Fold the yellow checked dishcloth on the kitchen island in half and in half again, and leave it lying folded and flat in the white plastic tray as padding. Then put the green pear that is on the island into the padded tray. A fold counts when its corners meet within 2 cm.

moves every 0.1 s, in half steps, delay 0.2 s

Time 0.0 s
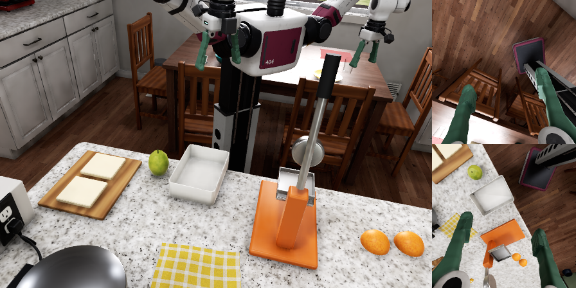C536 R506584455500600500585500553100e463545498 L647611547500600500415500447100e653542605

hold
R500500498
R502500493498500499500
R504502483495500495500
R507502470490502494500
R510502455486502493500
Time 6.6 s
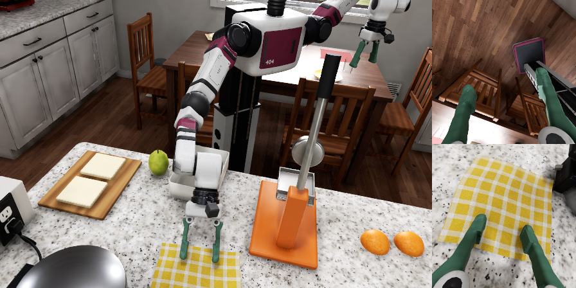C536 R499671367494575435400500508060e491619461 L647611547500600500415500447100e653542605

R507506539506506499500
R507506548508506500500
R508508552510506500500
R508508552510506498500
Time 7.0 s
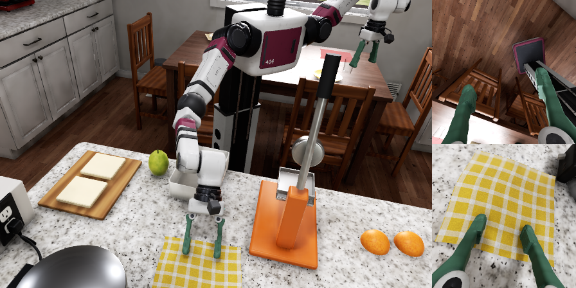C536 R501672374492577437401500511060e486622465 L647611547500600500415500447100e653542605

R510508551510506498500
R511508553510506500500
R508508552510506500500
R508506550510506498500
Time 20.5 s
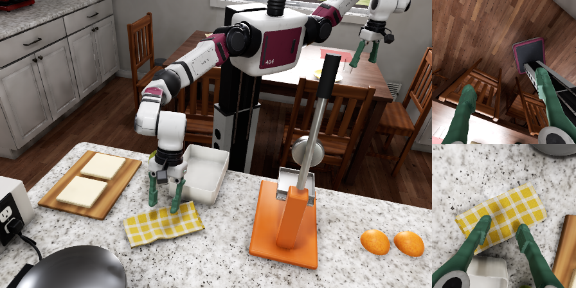C536 R475657398493596472403500526045e466605472 L647611547500600500415500447100e653542605

R505482511500464500500
R503482512500462498500
R503484512498462500500
R503484512498464500500
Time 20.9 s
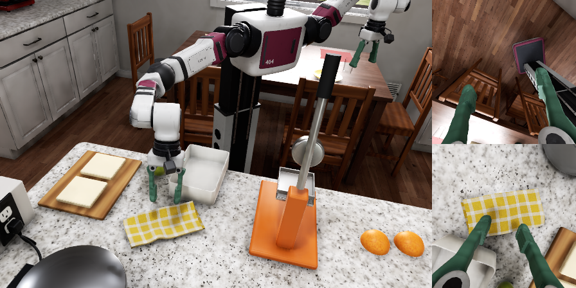C536 R476653400500596470400500498045e462602475 L647611547500600500415500447100e654542605

R503482514500464500500
R503482512500466500500
R502490508500480500500
hold
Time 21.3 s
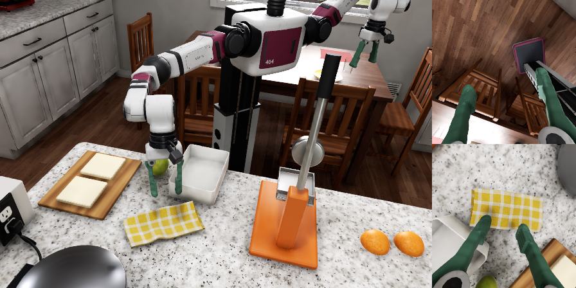C536 R476650403509595471405499470045e460598477 L647611547500600500415500447100e654542605

hold
R497538480500500500515
R497574462500498500500
R500586457
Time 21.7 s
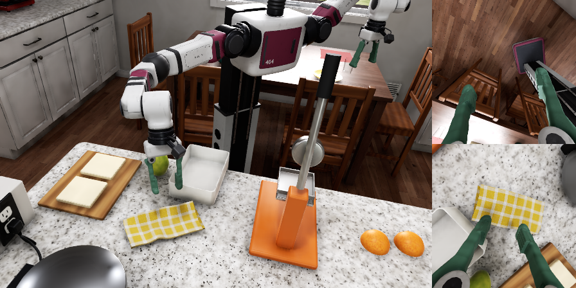C536 R476650403510595471406499465045e461600476 L647611547500600500415500447100e654542605

R499582461498498500500
R500562473
R501540487
R502526493
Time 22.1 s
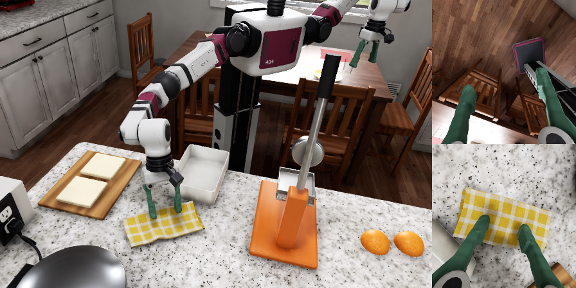C536 R476668395512595472407500463057e472611469 L647611547500600500415500447100e654542605

R501522496
R501516496
hold
hold
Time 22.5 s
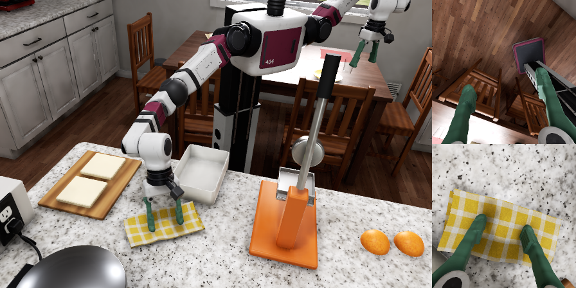C536 R476672393511595470407499463060e475612468 L647611548500600500415500447100e654542605

R500512498
hold
hold
R500512498502500500490
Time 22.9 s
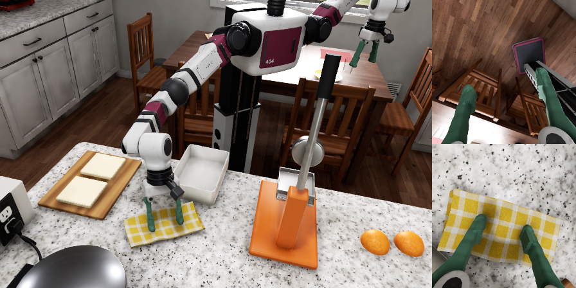C536 R476672393511595470407499463060e474612468 L647612548500600500415500447100e654542605

R500512498502500500490
R500512498502500501490
hold
R500512498500502500490
